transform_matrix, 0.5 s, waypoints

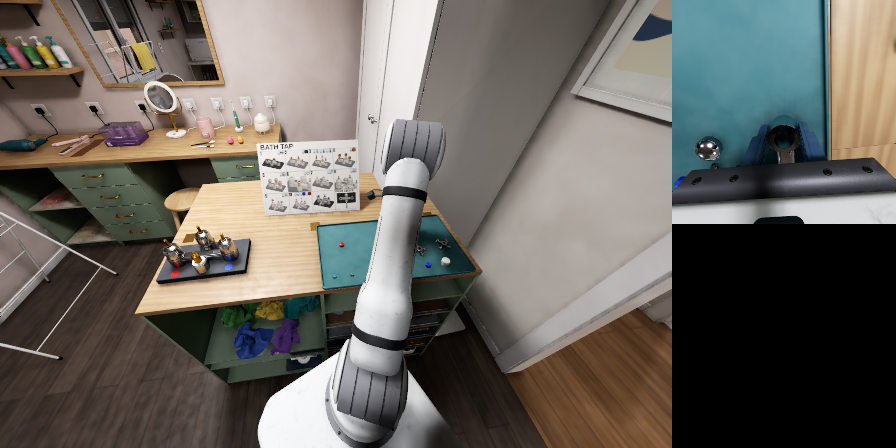R 460 -416 36, -1 1 -100, 90 -43 -1, 37. Base. Head -31 43. Camera -5 107 657, 63 -38 -68, -51 -86 0
matrix: 0.432 0.902 -0.005 0.460 0.902 -0.432 0.009 -0.416 0.006 -0.009 -1.000 0.036; gripper: 0.037
base: 0.000 0.000 0.000
head: -0.539 0.745

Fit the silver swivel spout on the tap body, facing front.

matrix: 0.746 0.666 -0.011 0.505 0.666 -0.746 0.006 -0.234 -0.005 -0.012 -1.000 0.084; gripper: 0.029
head: -0.537 0.745
